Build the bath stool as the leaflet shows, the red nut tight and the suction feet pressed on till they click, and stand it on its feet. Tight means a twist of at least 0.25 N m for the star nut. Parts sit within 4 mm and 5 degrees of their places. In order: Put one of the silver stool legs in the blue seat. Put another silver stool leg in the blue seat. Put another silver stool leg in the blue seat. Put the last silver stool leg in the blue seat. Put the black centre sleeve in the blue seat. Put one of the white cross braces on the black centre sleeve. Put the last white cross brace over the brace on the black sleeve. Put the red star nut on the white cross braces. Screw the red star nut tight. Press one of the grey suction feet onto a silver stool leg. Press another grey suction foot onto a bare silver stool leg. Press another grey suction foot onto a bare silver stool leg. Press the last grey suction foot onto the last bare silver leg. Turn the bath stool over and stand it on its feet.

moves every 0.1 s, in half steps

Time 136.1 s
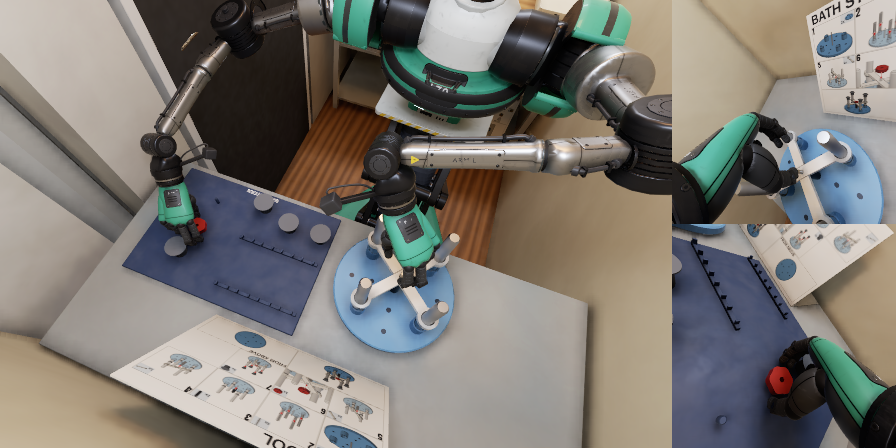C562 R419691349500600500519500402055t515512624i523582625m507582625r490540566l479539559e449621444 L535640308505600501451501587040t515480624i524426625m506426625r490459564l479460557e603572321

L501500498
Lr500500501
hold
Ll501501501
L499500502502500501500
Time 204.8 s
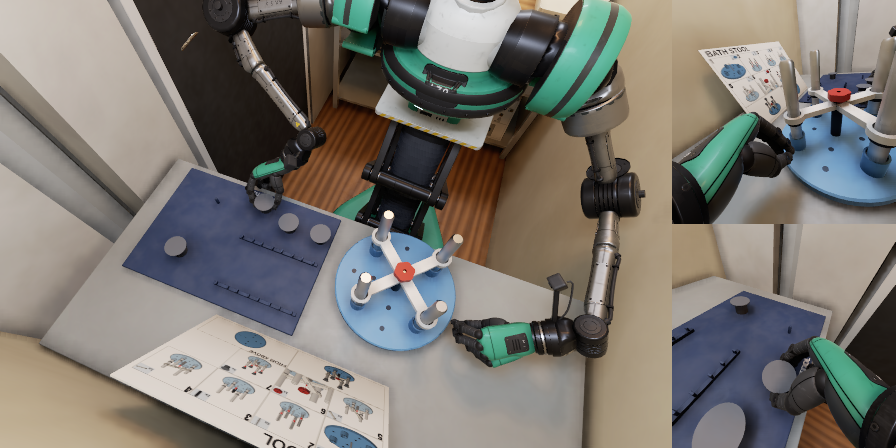C562 R460690367488587451403500524031t515522625i524568625m507569625r490540566l479540559e446613445 L573676287456582536587529541000t516455623i523449625m506452624r490457556l478458551e655648350

Rt500505500i500498500m500495500
Rt500504499i499496499m500499499
Rt501517495i498489497m499493496r500500498l500500498
Rt503529490i498483495m499487494r500500497
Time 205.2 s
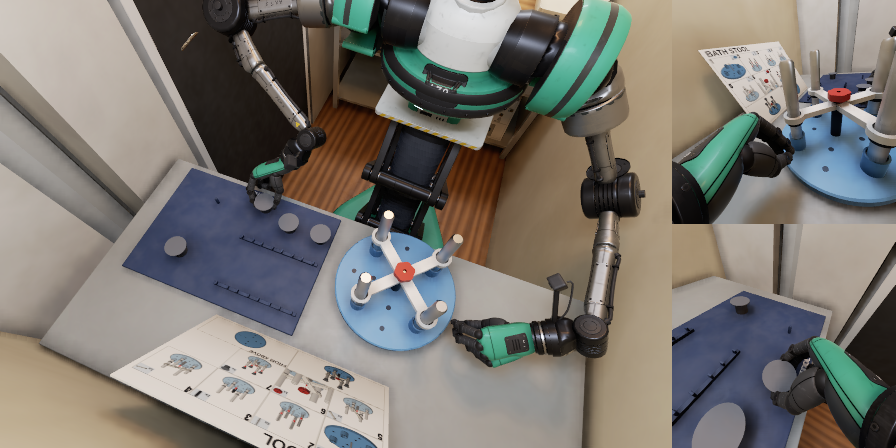C562 R460690367488587451403500524027t515524624i524567625m506566624r490540565l479540558e446613445 L573676287456582536587529541000t516455623i523449625m506452624r490457556l478458551e655648350

Rt504531489i498483495m499486494l500500497
R500496500t504531489i498482495m499485494r500500497
R500478500r500500497l501501498
R500458500l501501498
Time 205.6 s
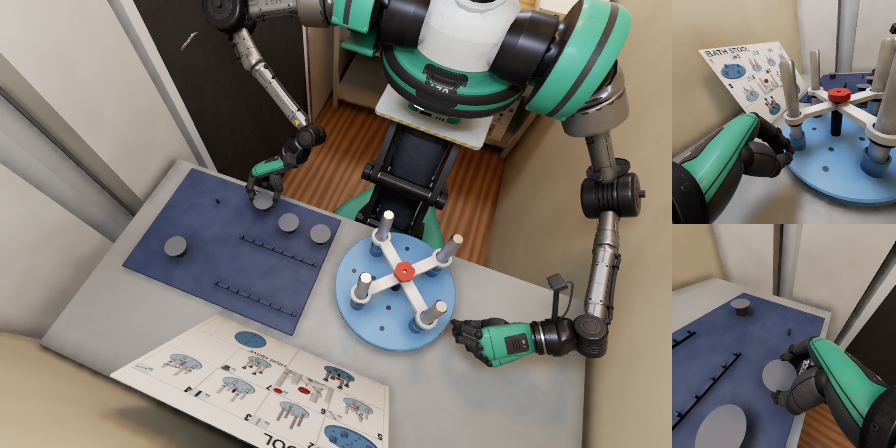C562 R460687367488587451403500524026t514525624i524567625m505566624r490540561l479540556e446612446 L573676287456582536587529541000t516455623i523449625m506452624r490457556l478458551e655648350

R502446501r500500497l501501498
R503440497500498500500
R509436476504492501500i497482494r500501497l500500498
R517432452509486502500e494486464
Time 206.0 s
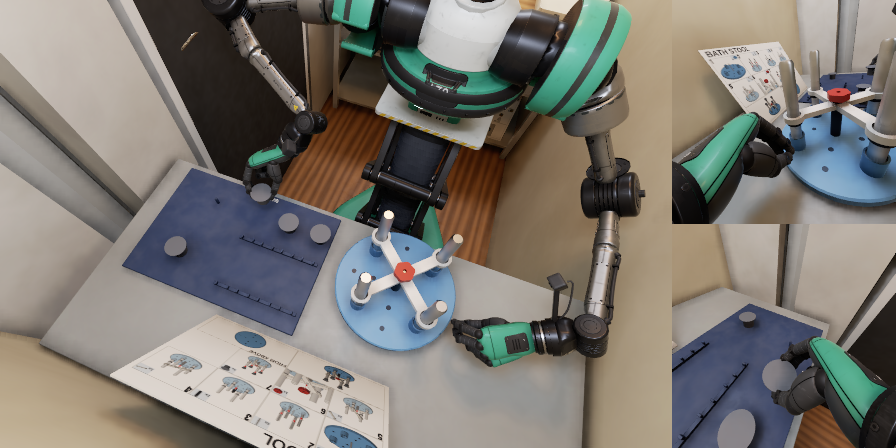C562 R462674364489587453402499520026t514525624i524567625m505566624r490540558l479541553e446608448 L573676287456582536587529541000t516455623i523449625m506452624r490457556l478458551e655648350

R527432431510484503500r500501498l500500498e492496438
R535434422507484504500e494502427
R544442420506484502500e498502415
R547442417504484501500r499501499l500501499e504500412
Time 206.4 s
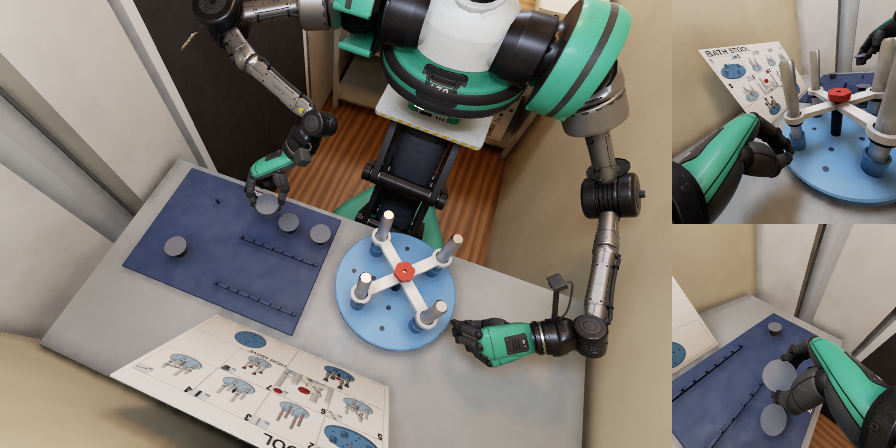C562 R470661348493590457400496508026t514525624i523567625m505565624r490541557l479541552e445608433 L573676287456582536587529541000t516455623i523449625m506452624r490457556l478458551e655648350

R551446418503482500500e511500412
R556450421503482500500e515496414
R560450422503484500500r500502499e519490412
R563450425501484498500
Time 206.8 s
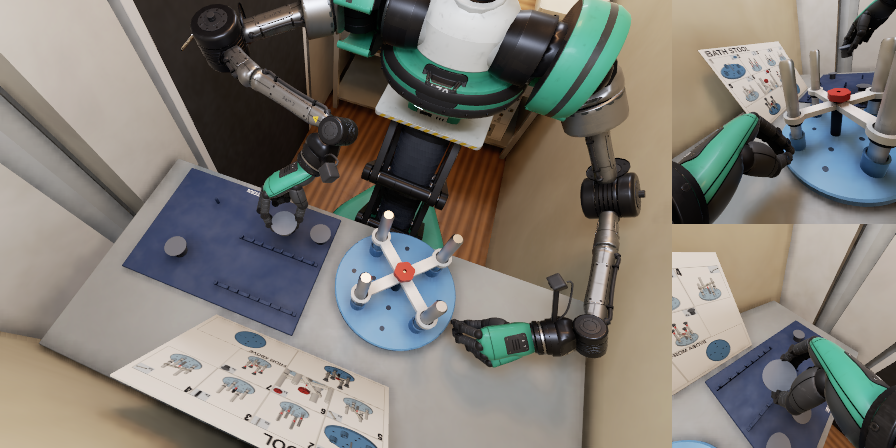C562 R482650331499591459400497496026t514525624i523567625m505565624r490543556l478542551e448607414 L573676287456582536587529541000t516455623i523449625m506452624r490457556l478458551e655648350

R568454426501484498500
R572456430500482500500
R575456433498482499500e539482426
R577460437500482497500
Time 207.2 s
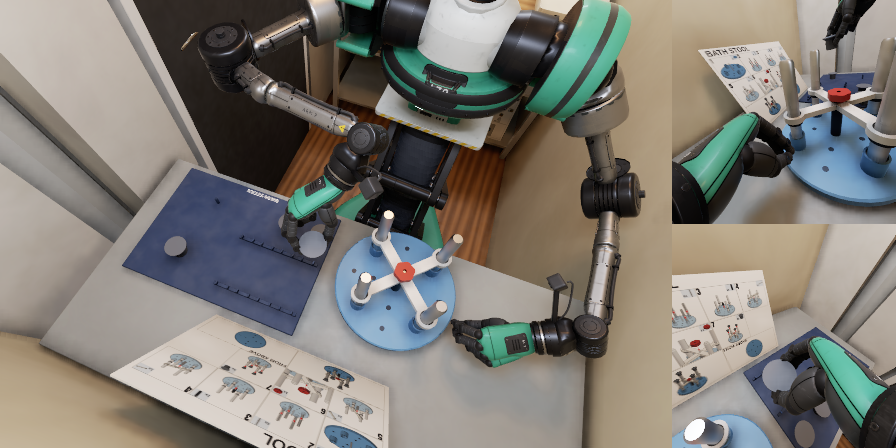C562 R498641315505591460401498483026t514525624i523567625m505565624r490543556l478542551e455604396 L573676287456582536587529541000t516455623i523449625m506452624r490457556l478458551e655648350

R580460439500482497500
R585462443498482499500
R588466446497482497500e555482441
R589468450497482497500e559480445
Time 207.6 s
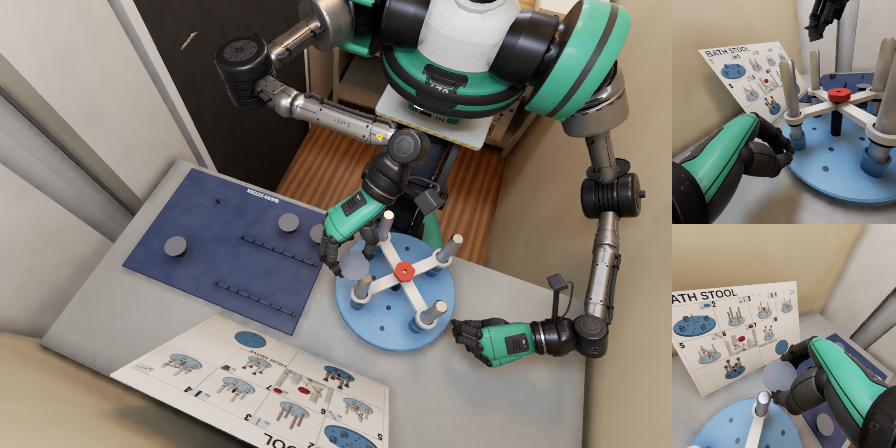C562 R516633303512591460404499471026t514525624i523567625m505565624r490543556l478542551e466601382 L573676287456582536587529541000t516455623i523449625m506452624r490457556l478458551e655648350

R593470455497482497500e560484451
R597474459497480497500e561488455
R601480464495478496500e559490461
R601486470493476496500e557494467
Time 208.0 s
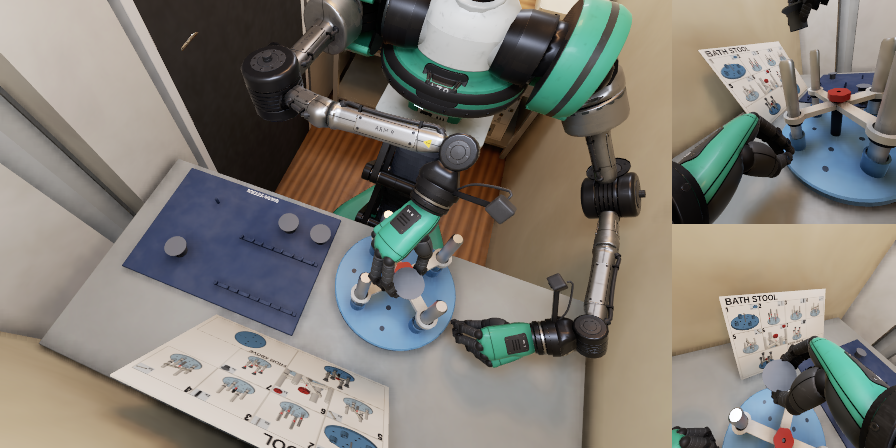C562 R537628294519590461410500457026t514525624i523567625m505565624r490543556l478542551e480598372 L573676287456582536587529541000t516455623i523449625m506452624r490457556l478458551e655647350

R597498478491474495500e548502475
R589510484491472495500e535508483
R559524492491476495500
R527530499491482495500
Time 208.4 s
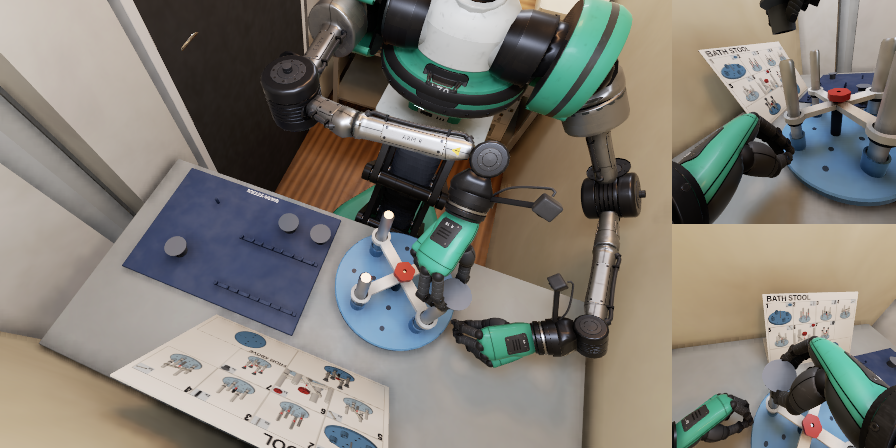C562 R554631291529587460419500441026t514525624i523567625m505565624r490543556l478542551e488599368 L573676287456582536587529541000t516455623i523449625m506452624r490457556l478458551e655647350

R504522501
hold
R500500500
Ri498481494m501486495
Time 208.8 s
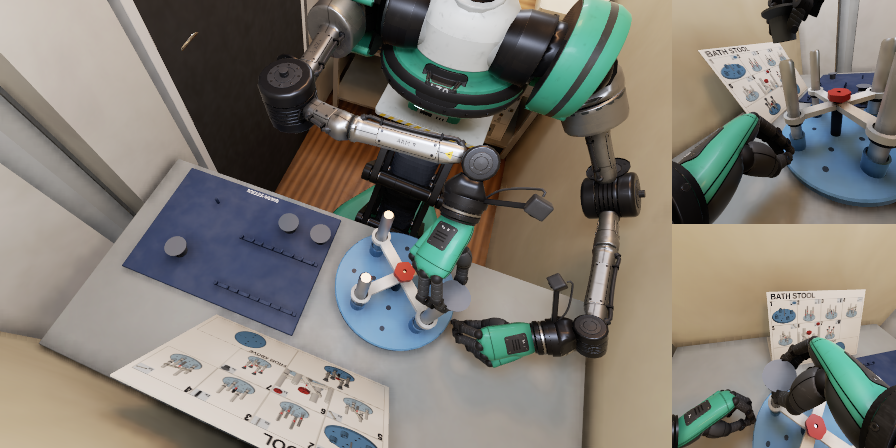C562 R554633291531586460421500439026t514525624i523567625m505565624r490543556l478542551e486601369 L573676287456582536587529541000t516455623i523449625m506452624r490457556l478458551e655647350

hold
hold
hold
hold
R496514499503500500500
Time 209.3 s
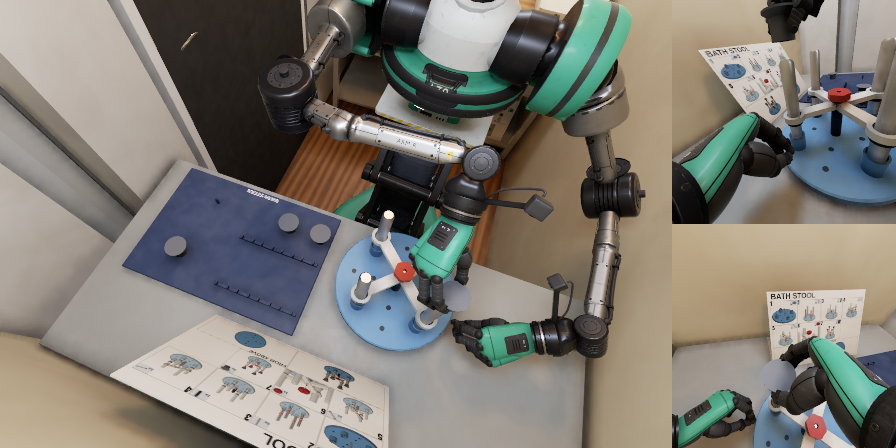C562 R554633291531586460421500439026t515525624i525567625m507565625r490543556l478542551e486601369 L573676287456582536587529541000t516455623i523449625m506452624r490457556l478458551e655647350

R493528496
R493532496503500500500
R494528498
R498526499
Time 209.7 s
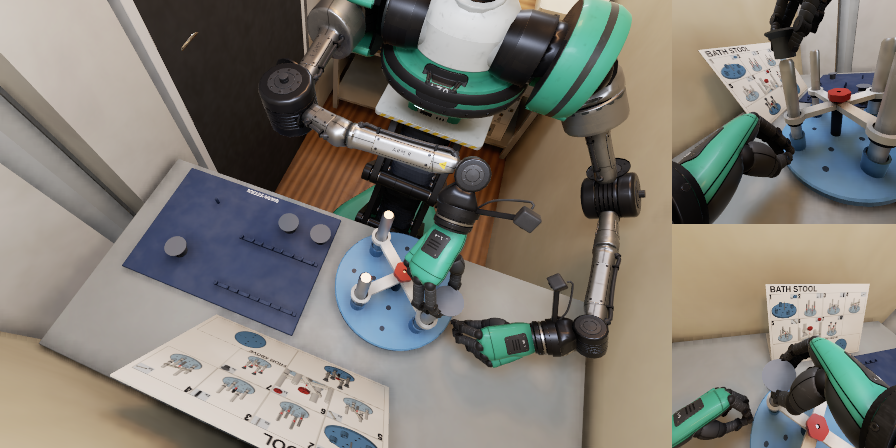C562 R553640290531587461421501439026t515525624i525567625m507565625r490543556l478542551e486604369 L573676287456582536587529541000t516455623i523449625m506452624r490457556l478458551e655647350

R500526500
R502524501
R499520502
R500516500e500502500
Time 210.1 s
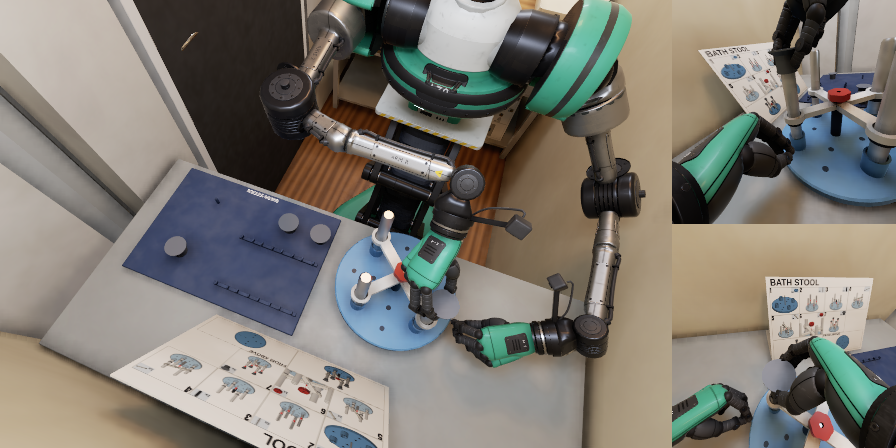C562 R553645290531587461421501439026t515525624i525567625m507565625r490543556l478542551e486607370 L573676287456582536587529541000t516455623i523449625m506452624r490457556l478458551e655647350

R500512500e500498500
R500510500
hold
R500504500
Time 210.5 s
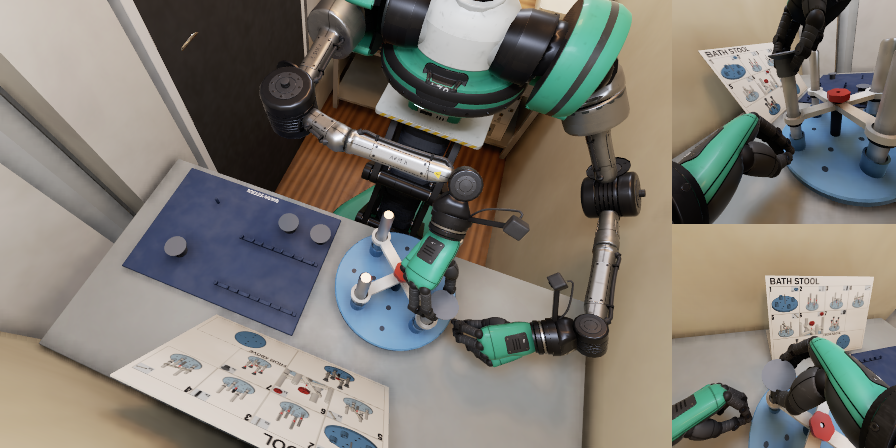C562 R553645290531587461421501439026t515525624i525567625m507565625r490543556l478542551e486607370 L573676287456582536587529541000t516455623i523449625m506452624r490457556l478458551e655647350

R500498500
R500492500
R500488500
Rt503527491i497483495m499488495
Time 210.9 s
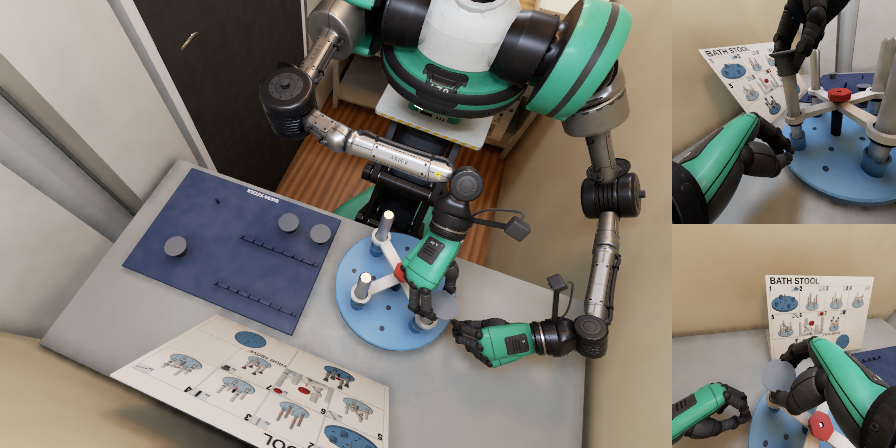C562 R553645290531587462421501439026t515525624i525567625m507565625r490543556l478542551e486606369 L573676287456582536587529541000t516455623i523449625m506452624r490457556l478458551e655647350

Rt504530489i497481494m499487494
hold
hold
Ri497482494
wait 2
Rt503515496i498490498m500493498
R499498502t501500500i501500500m500499500
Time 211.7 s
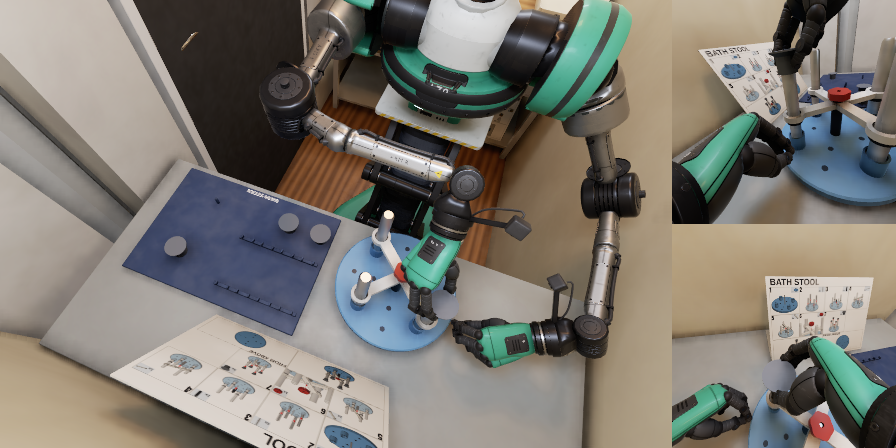C562 R553644290531587461421501439026t514525624i524567625m507565625r490543556l478542551e486606369 L573676287456582536587529541000t516455623i523449625m506452624r490457556l478458551e655647350

Rt500499500i500501500m500501500
R499496504t500499500i500501500m500502500
R499494504t500499500i500501500m500503500
R498490506t500498500i500501500m500503500
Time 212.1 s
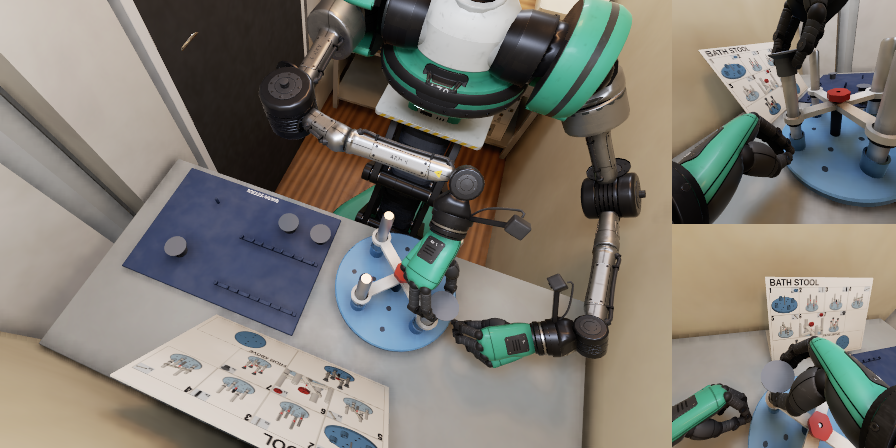C562 R552644290531587461421501439032t514522624i524570626m507567625r490543556l478542551e485606370 L573676287456582536587529541000t516455623i523449625m506452624r490457556l478458551e655647350

R493476512t501492500i500508500m500510500r500498504l500499503
R485458521t502486500i499514499m500514500r500499503
R472440534503496497500t502481499i499520498m500518500r500498507l501498506
R457436542506492492500t501487500i499514499m500513500r500500504e443474530
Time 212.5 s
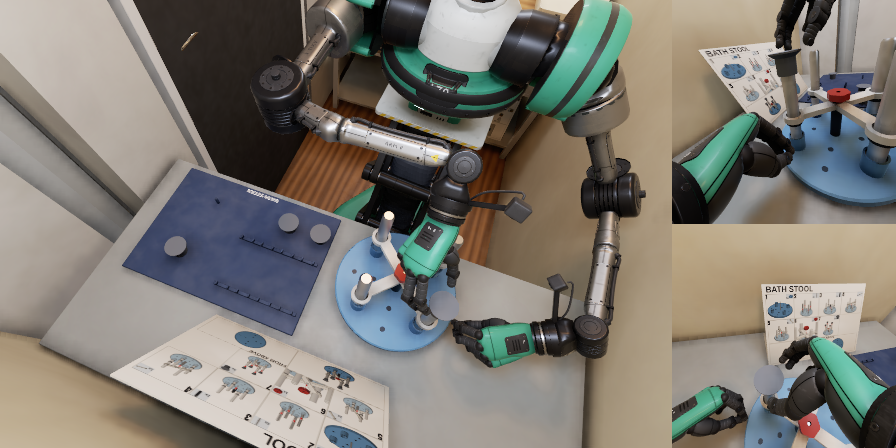C562 R549636294532587462421502438060t515508624i524585625m507582625r490542560l478540554e481604372 L573676287456582536587529541000t516455623i523449625m506452624r490457556l478458551e655647350

R436454548509488489500t500495500i500505500r500500504l500500503e425484549
R420478555511488491500t500501501i500498501r500500502l500500502e412500567
R411502559509490492500r500500502l500500502e410512581
R410520560508492494500t500502500e420518589
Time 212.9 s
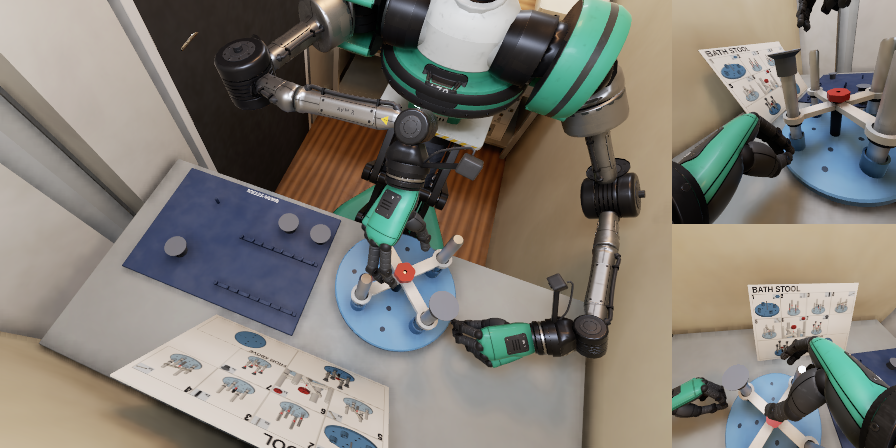C562 R534630306541586469427511433071t515503625i524590625m507589625r490541564l478540558e464602385 L573676287456582536587529541000t516455623i523449625m506452624r490457556l478458551e655648350

R413530560505492497500r500499501e427518596
R417536558503494497500r500499501e436514601
R420544555503496497500
R421546556
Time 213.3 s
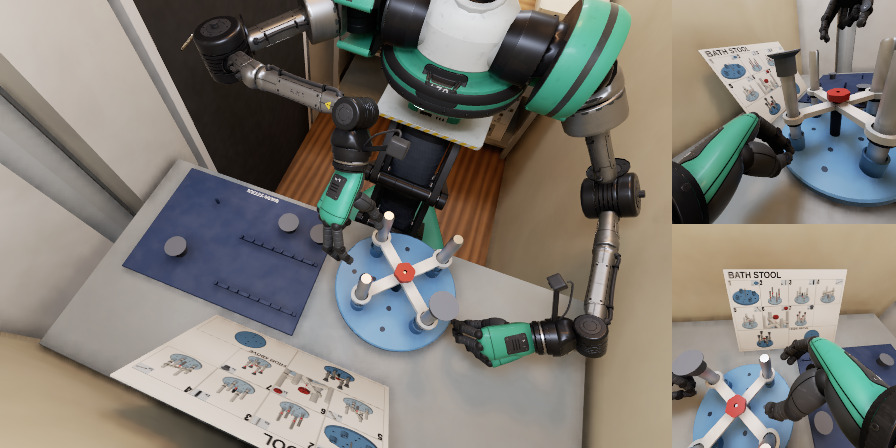C562 R516637318544585473430515430069t515505624i524590625m507589625r490541565l478540559e450606406 L573676287456582536587529541000t516455623i523449625m506452624r490457556l478458551e655648350

R424550556r500500501
R427552556
R428556557
R431560557499500502500
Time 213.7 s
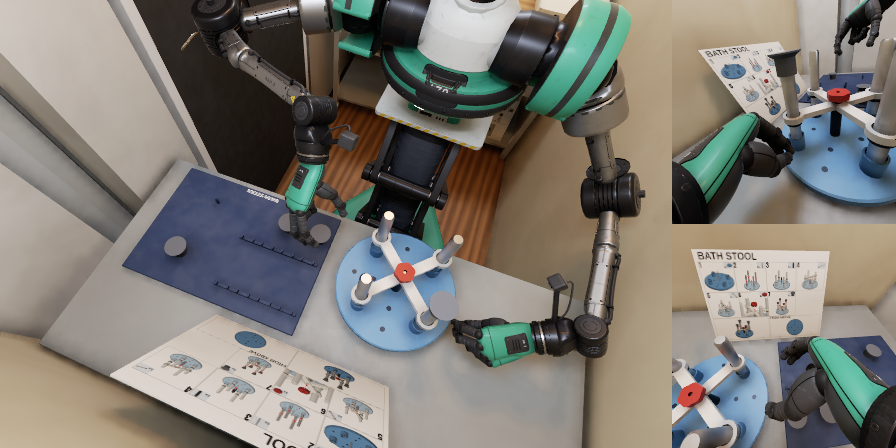C562 R500649331545585474430515430069t515505624i524590625m507589625r490541566l479540559e445608430 L573676287456582536587529541000t516455623i523449625m506452624r490457556l478458551e655648350

R435562558497500503500
R437562559497502503500
R437562559496504505500
R438562558495506506500
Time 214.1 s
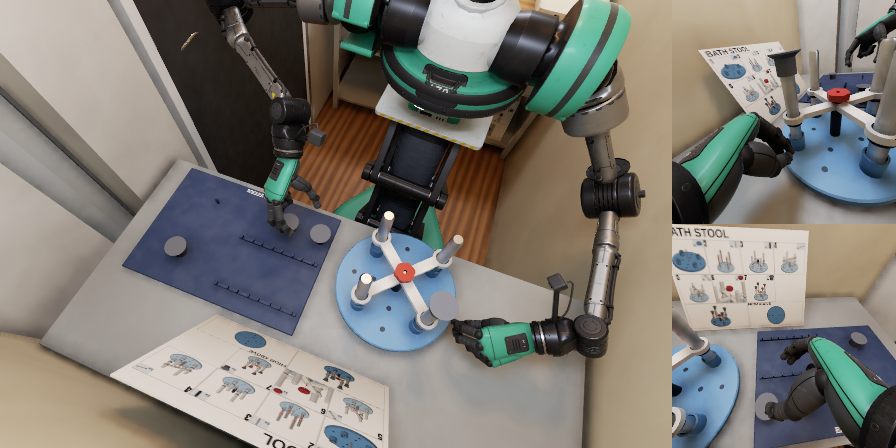C562 R487662343542586471429511431069t515505624i524590625m507589625r490541566l479540559e446605450 L573676287456582536587529541000t516455623i523449625m506452624r490457556l478458551e655648350

R441562558494508508500
R445558556492508509500
R456546546492510509500
R469530534492510509500
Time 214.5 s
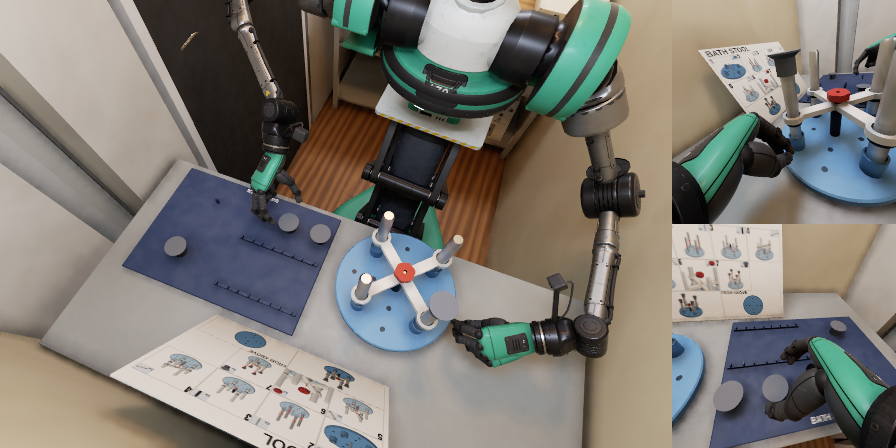C562 R475674355535587464424503435069t515505624i524590625m507589625r490541566l479540559e449600462 L573676287456582536587529541000t516455623i523449625m506452624r490457556l478458551e655648350

R483514517
hold
hold
R500500500
hold
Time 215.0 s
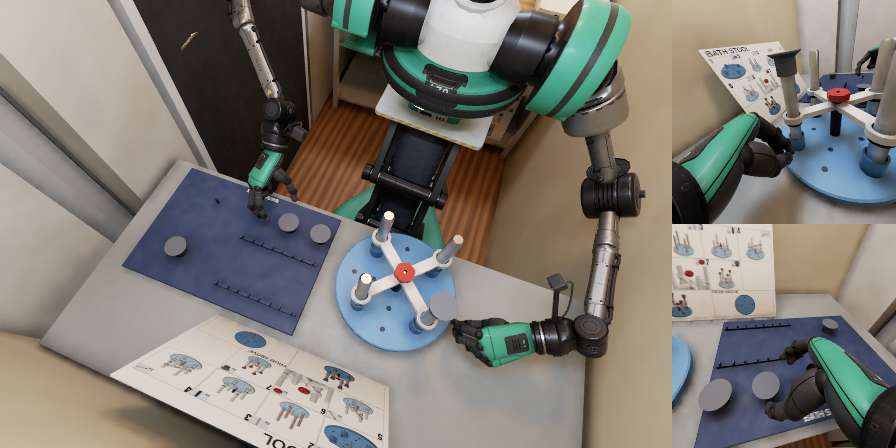C562 R473676357532587461423500436069t515505624i524590625m507589625r490541566l479540559e450599464 L573676287456582536587529541000t516455623i523449625m506452624r490457556l478458551e655648350

hold
hold
R506520492
R512540486
R514548483
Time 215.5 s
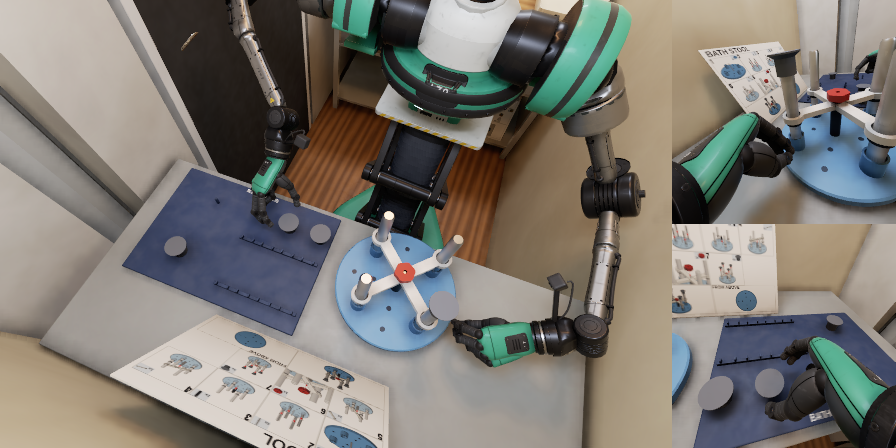C562 R474682355532587461423500436069t515505624i524590625m507589625r490541566l479540559e449602461 L573676287456582536587529541000t516455623i523449625m506452624r490457556l478458551e655648350

R513546485
R512542486
R511536491
R505520494
